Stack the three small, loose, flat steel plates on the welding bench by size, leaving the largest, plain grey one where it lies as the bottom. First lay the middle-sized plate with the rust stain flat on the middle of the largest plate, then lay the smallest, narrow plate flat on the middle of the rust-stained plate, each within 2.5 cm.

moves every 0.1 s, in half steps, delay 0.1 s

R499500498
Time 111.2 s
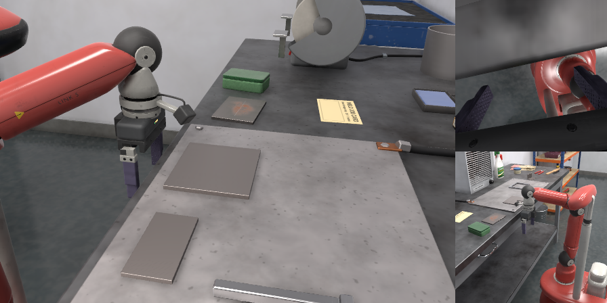C528 R463597413500600500483500401110e395574372

R499494498
R499482498e500484500
R499470498e500468500
R499458498e501458502
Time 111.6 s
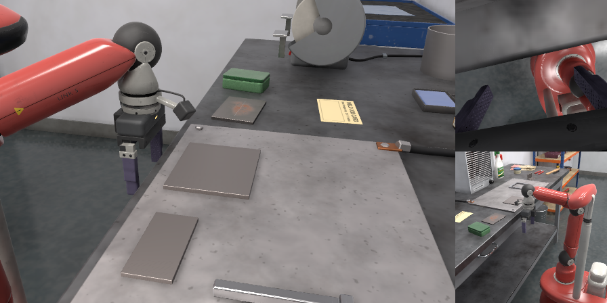C528 R463594413500600500483500401110e395573373

R499448498e503458503
R500450500e503458503
R500454500e503458501
R499458498e500458500
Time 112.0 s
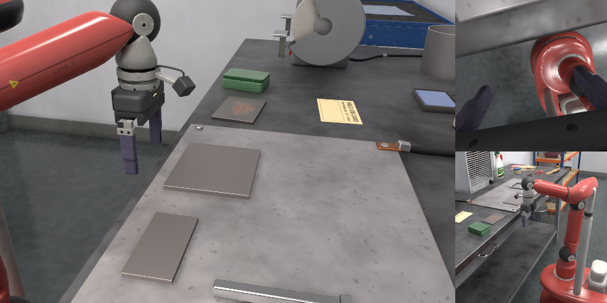C528 R463585413500600500483500401110e395564373

R499458498e500458500
R499458498e500458500
R499460498e500458500
R499460498e500458500
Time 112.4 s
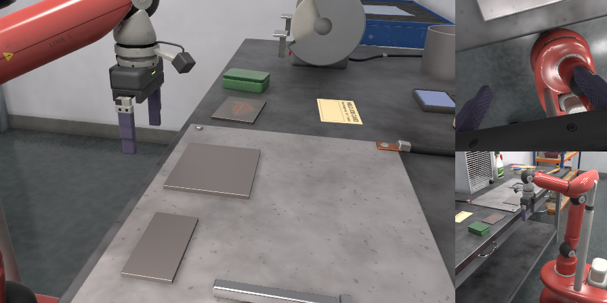C528 R463575413500600500483500401110e396555373

R499462498e499458498
R499472498e497462497
R499486498e497478497
hold
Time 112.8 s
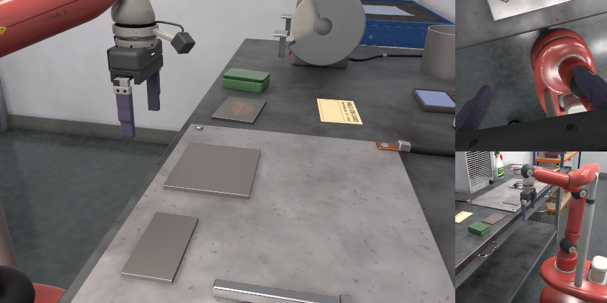C528 R463568413500600500483500401110e395546373

hold
hold
hold
R502498499500498500500
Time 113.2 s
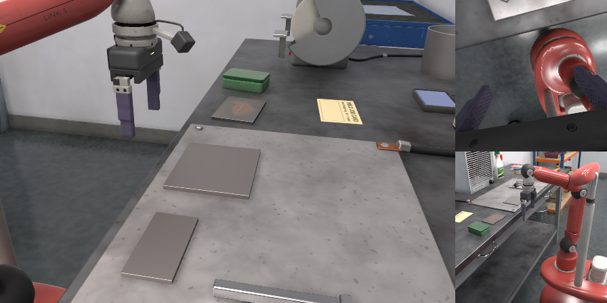C528 R463568413500600500483500401110e395545372

R504498500500496500500
R507496501500492500500
R510494502500488500500
R513492505500486500500
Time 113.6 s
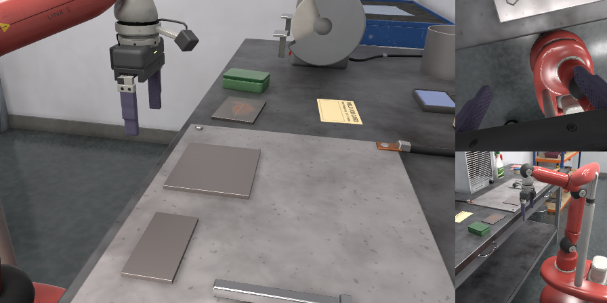C528 R464568414500600500488500401110e396545373

R517490508500482500500
R520490511500478500500
R522488510502476499500
R525488511502474499500
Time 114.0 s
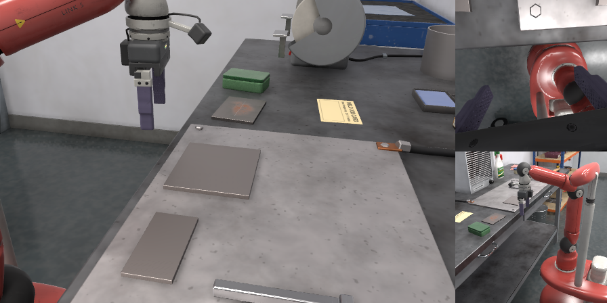C528 R468566416500600500500500400110e400545376

R526488510500472500500
R530492513500470500500
R530494513500468500500
R530494513500466500500
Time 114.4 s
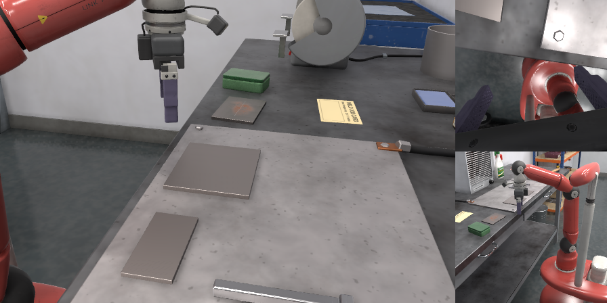C528 R475564419500600500524500403110e406545380

R531496515500466500500
R533498516500466500500
R536500517500464500500
R536502517502464499500
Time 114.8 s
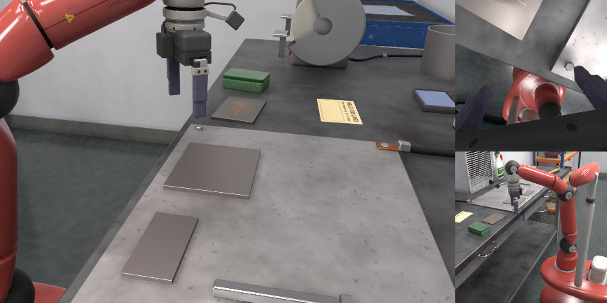C528 R482563423499600500549500413110e414545385

R535504515502464499500
R535504515499464498500
R533504516499466498500
R531506517500468500500
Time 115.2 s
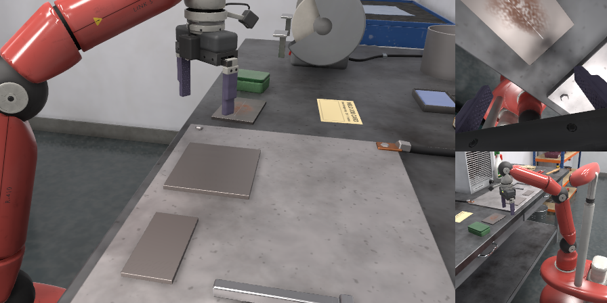C528 R490564427500600500571500429110e422547390

R529506516500468500500
R528506514500468500500
R525506513502470499500
R523506512502472499500
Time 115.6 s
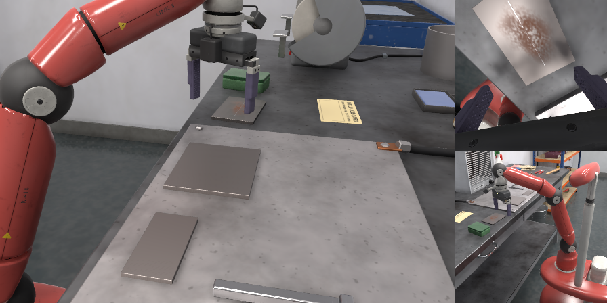C528 R497566430500600500586500448110e429550394

R520506511500476500500
R517506510499478498500
R517508508499480498500
R513504505500484500500
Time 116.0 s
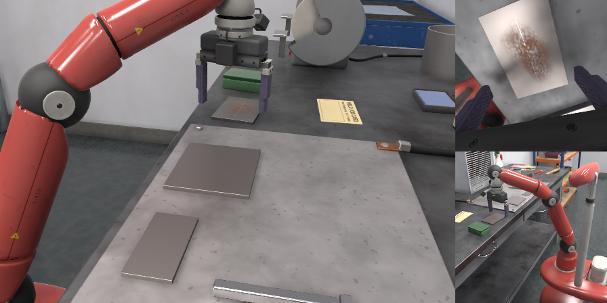C528 R502568433500600500594500465110e434552397

R511504504500488500500
R506502504502492499500
R501500502502494499500
R500500500500498500500
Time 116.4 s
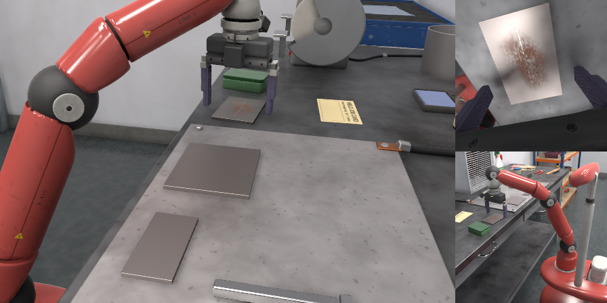C528 R504569434500600500596500473110e437553398

hold
hold
hold
hold
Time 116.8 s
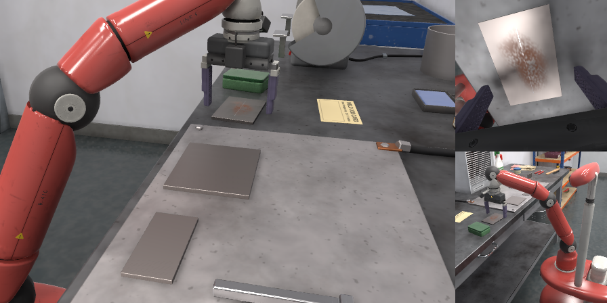C528 R504569434500600500596500473110e437553398

hold
R497496497
hold
R497498497
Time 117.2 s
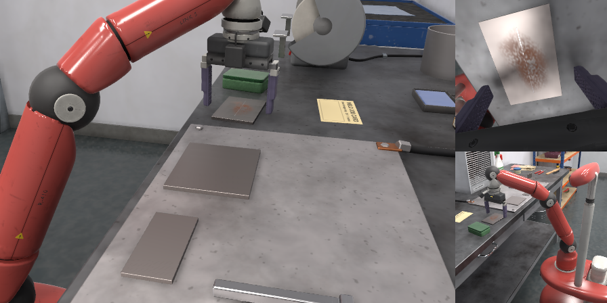C528 R504569434500600500596500473110e437553398

hold
hold
R497498499500500500497
R498500501
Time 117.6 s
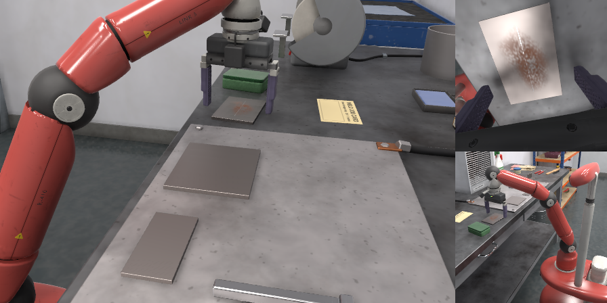C528 R504569434500600500596500473110e437553398

R498500505500500500494
R500502509
R500502509
R501502508500500500496
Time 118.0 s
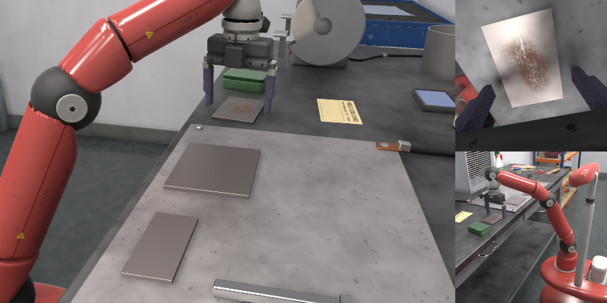C528 R504569436500600500596500473103e438554399

R501502508
R501504508
R500502509501500497496
R500502509
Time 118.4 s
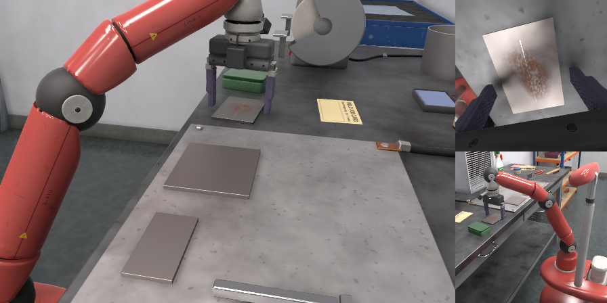C528 R505570438500600500596500473095e439554400

R499502507500500500500
R500502504
R499500503
R496500502
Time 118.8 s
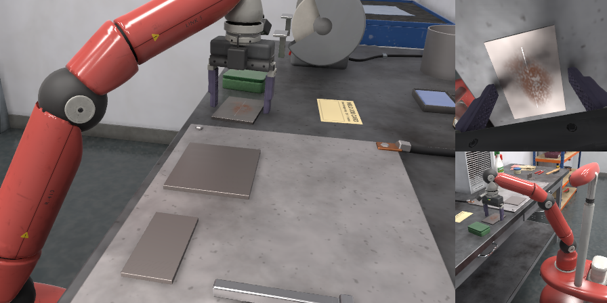C528 R505571439500600500596500473095e439555401

hold
R497500499
hold
R499502498
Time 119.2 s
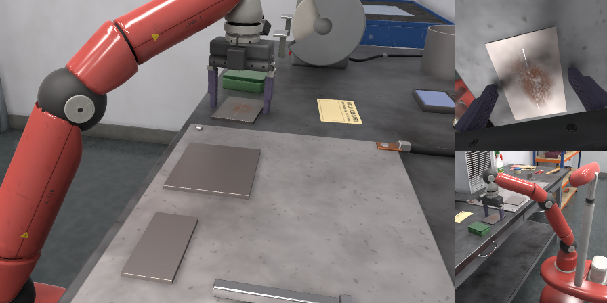C528 R505571440500600500596500473095e439555401

R497502497
hold
R497500499
hold
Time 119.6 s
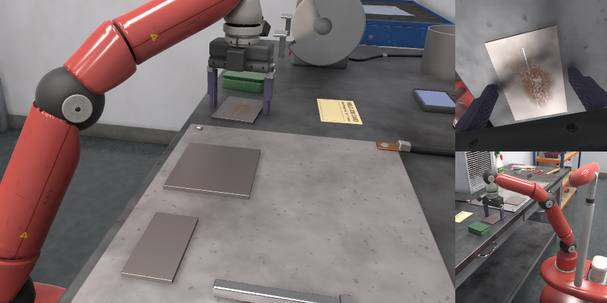C528 R505572440500600500596500473095e438554400

R499502498
hold
R497500499
hold
